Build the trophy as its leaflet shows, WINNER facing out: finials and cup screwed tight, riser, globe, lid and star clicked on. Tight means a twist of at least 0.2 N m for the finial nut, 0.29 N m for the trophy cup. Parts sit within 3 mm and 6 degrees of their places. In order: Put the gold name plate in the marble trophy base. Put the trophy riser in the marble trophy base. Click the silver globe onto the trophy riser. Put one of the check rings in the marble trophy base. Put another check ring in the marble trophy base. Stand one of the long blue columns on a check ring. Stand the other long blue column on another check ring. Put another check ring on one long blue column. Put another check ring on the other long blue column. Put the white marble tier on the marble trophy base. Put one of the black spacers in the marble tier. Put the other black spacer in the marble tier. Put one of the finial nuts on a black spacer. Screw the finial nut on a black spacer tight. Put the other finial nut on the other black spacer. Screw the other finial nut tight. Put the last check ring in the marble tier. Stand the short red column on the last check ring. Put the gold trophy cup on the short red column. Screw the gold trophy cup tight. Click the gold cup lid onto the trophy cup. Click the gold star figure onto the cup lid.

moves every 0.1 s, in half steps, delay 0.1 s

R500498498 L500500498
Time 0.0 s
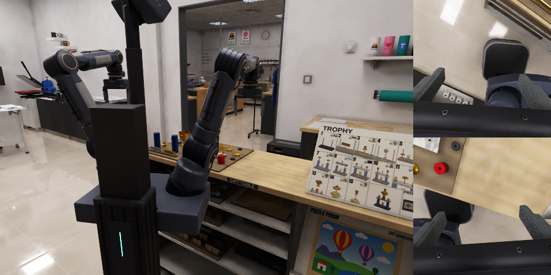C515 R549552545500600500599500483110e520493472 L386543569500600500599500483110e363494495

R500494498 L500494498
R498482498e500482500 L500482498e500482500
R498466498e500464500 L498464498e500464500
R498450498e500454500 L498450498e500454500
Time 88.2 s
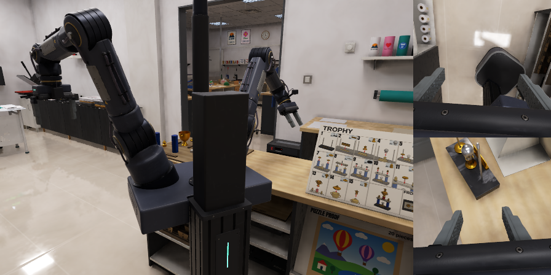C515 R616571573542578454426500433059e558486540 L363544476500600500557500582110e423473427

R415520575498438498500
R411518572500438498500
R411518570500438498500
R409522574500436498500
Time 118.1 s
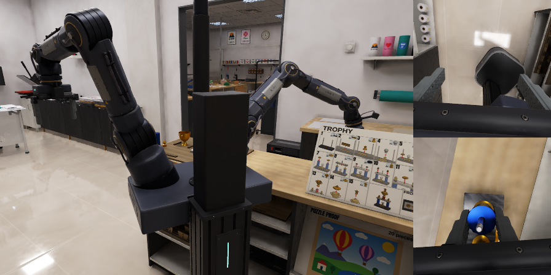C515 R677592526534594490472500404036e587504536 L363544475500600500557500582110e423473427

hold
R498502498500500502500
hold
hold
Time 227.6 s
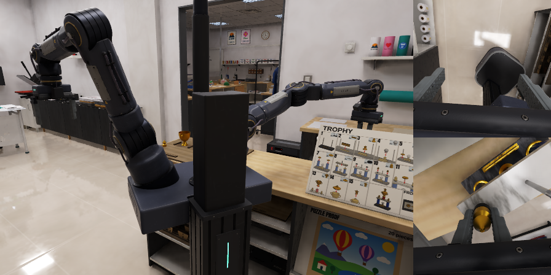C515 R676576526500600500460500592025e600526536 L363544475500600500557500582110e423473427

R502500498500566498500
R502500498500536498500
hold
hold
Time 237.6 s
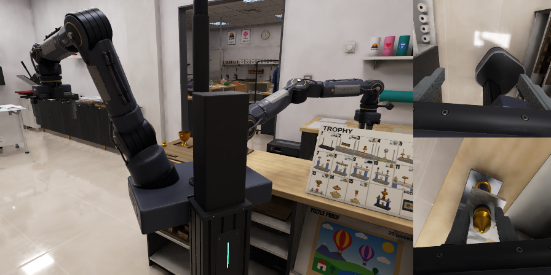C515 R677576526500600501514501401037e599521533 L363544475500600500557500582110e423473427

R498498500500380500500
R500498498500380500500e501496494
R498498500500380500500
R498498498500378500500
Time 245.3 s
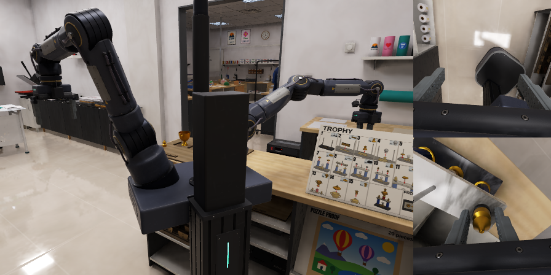C515 R677577526500600500596500528037e599518532 L363544475500600500557500582110e423473427

R498498498500408500500
R498500500500432500463
R500500500500464498500
hold
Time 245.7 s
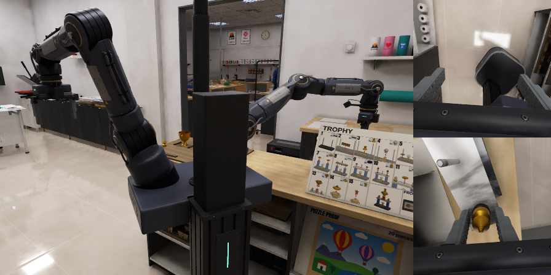C515 R677577526500600500563500578037e599517530 L363544475500600500557500582110e423473427

hold
hold
R500498502500500500500
R500498502500506500500
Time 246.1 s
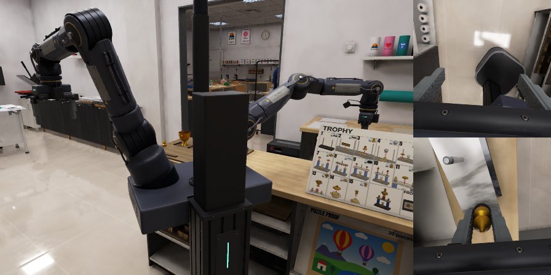C515 R677577526500600500562500578025e598516531 L363544475500600500557500582110e423473427

R500498502500530500500
R500498502500560500500
R500498502500590500500
R500498502500610500500e501512508
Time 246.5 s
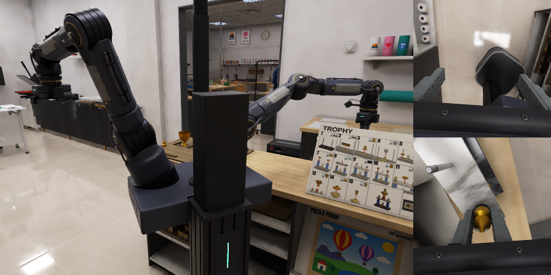C515 R677577526500600500581501558025e599517531 L363544475500600500557500582110e423473427

R500498502500620500500
R500498502500624500500
R502498500500622500500
R502498500500624500500e500512504
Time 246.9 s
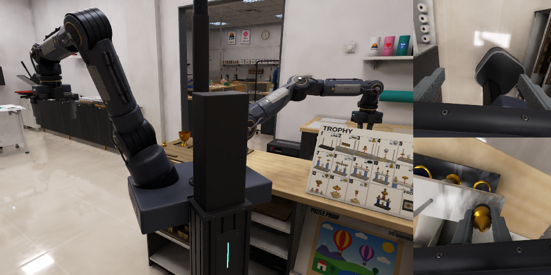C515 R677577526500600500598500479025e599518532 L363544475500600500557500582110e423473427

R502496500500624498500
R500496500500622500500
R500496500500624500500e501512506
R502496500500622498500
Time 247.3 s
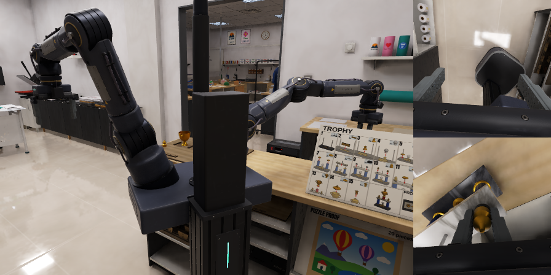C515 R677577526500600500547500412025e599520533 L363544475500600500557500582110e423473427

R502496500500624498500
R502496500500622498500
R502496500500622498500e503512506
R502496500500624498500
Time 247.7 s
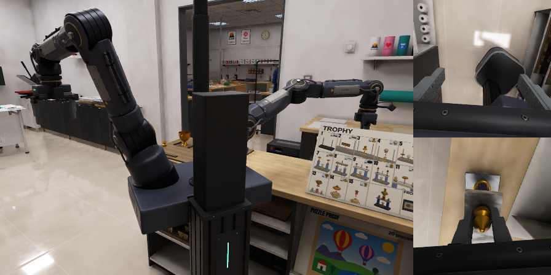C515 R677577526500600500454500411025e599522534 L363544475500600500557500582110e423473427

R500496500500624498500
R500496500500624498500
R500496498500620498500e501510506
R500496498500624498500
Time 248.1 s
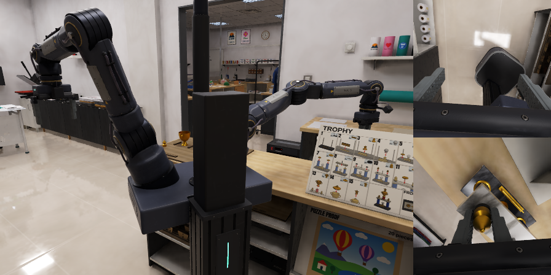C515 R677577526500600500405500468025e599523535 L363544475500600500557500582110e423473427

R500498498500622498500
R500498500500622498500
R500498498500622500500e500510502
R500500498502620500500
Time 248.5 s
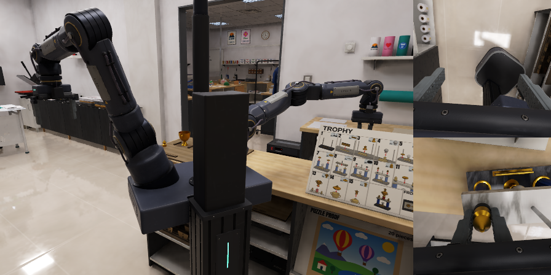C515 R677577526500600499414501550026e599525536 L363544475500600500557500582110e423473427

R500500498500596498500
R500500498500568498500
R500498498500538500500
R498498498
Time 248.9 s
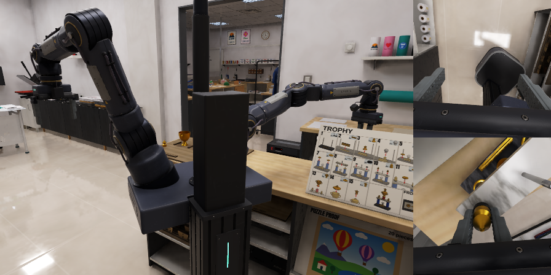C515 R677577526500600500458500591025e600526536 L363544475500600500557500582110e423473427

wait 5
R500498496
hold
hold
hold
R498498496500500500515
R498498496500500500512
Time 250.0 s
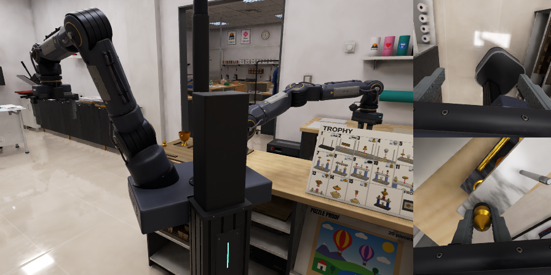C515 R677577526500600500461500592025e600526536 L363544475500600500557500582110e423473427

hold
hold
R500492500
R500470500
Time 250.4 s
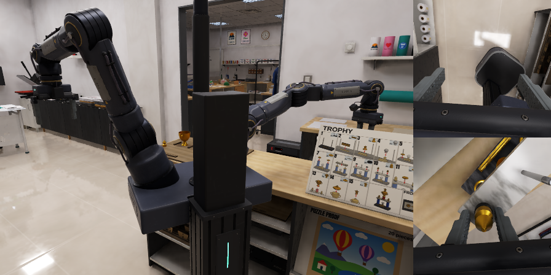C515 R677577526500600500461500592037e600526535 L363544475500600500557500582110e423473427

R500444500
R500422502
R500416502
R498430500
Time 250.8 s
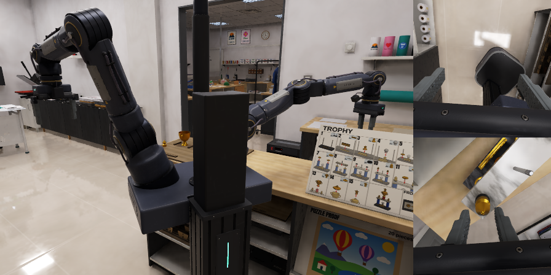C515 R677565526500600500461500592037e601522532 L363544475500600500557500582110e423473427

R496454498
R496476498
hold
hold
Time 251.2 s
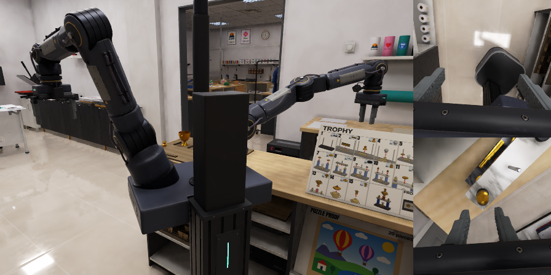C515 R677557526500600500461500592037e602519526 L363544475500600500557500582110e423473427

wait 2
B501501500
B509505500
B522513499
B536521499
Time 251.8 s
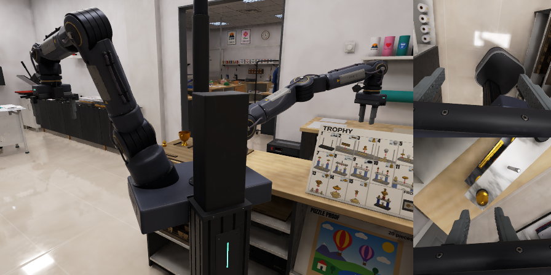C515 R677557526500600500461500592037e601519527 L363544476500600500557500582110e421473427

R489494507 B544526499
B546526499
B541523499
B532518499
